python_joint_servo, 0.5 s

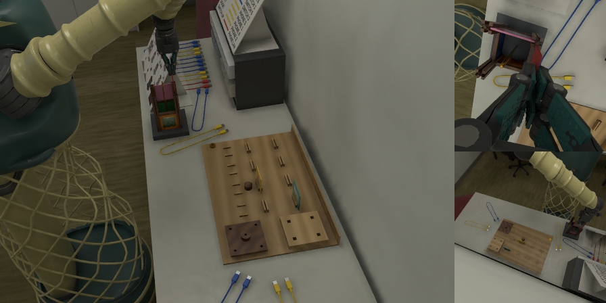R joints 119 6 56 115 -71 -53 10, 537 145 1106, 0 0 -100, 99 -10 0, 2. Torso joints 836. Base. Camera 367 -1327 2068, 17 70 -70, 96 -29 -5
arm.servo_j([2.080, 0.101, 0.984, 2.015, -1.248, -0.918, 0.180])
arm.gripper.move(0.002)
torso.move(0.836)
base.move(0.000, 0.000, 0.000)

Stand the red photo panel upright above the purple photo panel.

arm.servo_j([2.067, 0.090, 0.962, 2.016, -1.270, -0.895, 0.185])
arm.gripper.move(0.000)
